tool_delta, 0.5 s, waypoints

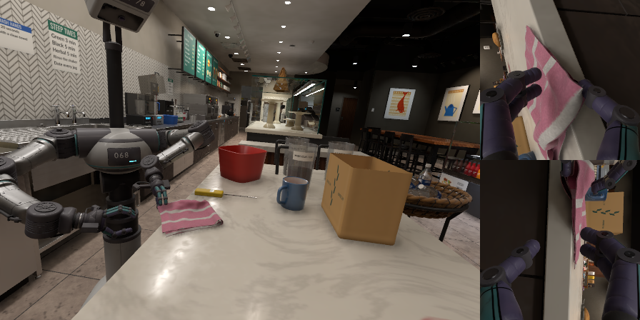R -262 306 519, 87 21 44, 19 -98 9, 32, tips 0 -22 96, 8 21 97, -8 21 97. L -204 293 595, 46 47 -75, -24 88 41, 28, tips 0 20 96, 8 -20 96, -8 -20 96. Camera 1176, 2 22 97, 100 -8 0

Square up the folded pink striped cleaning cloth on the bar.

R500500500500500500501t500500499i500500500m500500500 L500497496500500500500t500500501i500501501m500501501
